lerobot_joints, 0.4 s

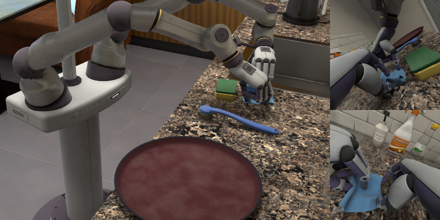R joints -34 63 62 -52 33 70, 693 137 19, 6 23 -97, 100 -1 6, 21, tips 16 21 137, 25 81 138, 6 36 98, -11 31 88. L joints 11 48 55 52 62 -95, 667 207 29, 24 -44 -86, -46 73 -50, 1, tips 17 -34 137, 24 -68 138, 5 -36 98, -11 -30 88. Camera 1149 -1034 694, -49 71 -51, 81 59 4
{"right_j1.pos": -33.9, "right_j2.pos": 63.3, "right_j3.pos": 61.7, "right_j4.pos": -51.8, "right_j5.pos": 33.3, "right_j6.pos": 70.4, "right_grip.pos": 20, "right_thumb_x.pos": 16.4, "right_thumb_y.pos": 20.9, "right_thumb_z.pos": 136.7, "right_index_x.pos": 25.2, "right_index_y.pos": 81.1, "right_index_z.pos": 138.0, "right_middle_x.pos": 5.5, "right_middle_y.pos": 36.1, "right_middle_z.pos": 98.3, "right_ring_x.pos": -10.9, "right_ring_y.pos": 30.7, "right_ring_z.pos": 88.4, "left_j1.pos": 10.8, "left_j2.pos": 48.1, "left_j3.pos": 54.8, "left_j4.pos": 51.8, "left_j5.pos": 61.6, "left_j6.pos": -94.6, "left_grip.pos": 1, "left_thumb_x.pos": 17.0, "left_thumb_y.pos": -34.4, "left_thumb_z.pos": 137.1, "left_index_x.pos": 23.9, "left_index_y.pos": -67.9, "left_index_z.pos": 138.0, "left_middle_x.pos": 5.5, "left_middle_y.pos": -36.4, "left_middle_z.pos": 98.4, "left_ring_x.pos": -10.9, "left_ring_y.pos": -30.5, "left_ring_z.pos": 88.4}

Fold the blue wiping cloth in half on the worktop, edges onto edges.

{"right_j1.pos": -33.9, "right_j2.pos": 63.3, "right_j3.pos": 61.8, "right_j4.pos": -51.8, "right_j5.pos": 33.3, "right_j6.pos": 70.4, "right_grip.pos": 20, "right_thumb_x.pos": 16.5, "right_thumb_y.pos": 21.0, "right_thumb_z.pos": 136.8, "right_index_x.pos": 25.5, "right_index_y.pos": 81.2, "right_index_z.pos": 138.0, "right_middle_x.pos": 5.5, "right_middle_y.pos": 36.2, "right_middle_z.pos": 98.4, "right_ring_x.pos": -10.9, "right_ring_y.pos": 31.0, "right_ring_z.pos": 88.3, "left_j1.pos": 10.5, "left_j2.pos": 48.4, "left_j3.pos": 54.5, "left_j4.pos": 51.7, "left_j5.pos": 61.3, "left_j6.pos": -94.4, "left_grip.pos": 1, "left_thumb_x.pos": 16.9, "left_thumb_y.pos": -34.2, "left_thumb_z.pos": 137.2, "left_index_x.pos": 24.0, "left_index_y.pos": -68.0, "left_index_z.pos": 138.8, "left_middle_x.pos": 5.5, "left_middle_y.pos": -36.6, "left_middle_z.pos": 98.1, "left_ring_x.pos": -10.9, "left_ring_y.pos": -30.5, "left_ring_z.pos": 88.6}
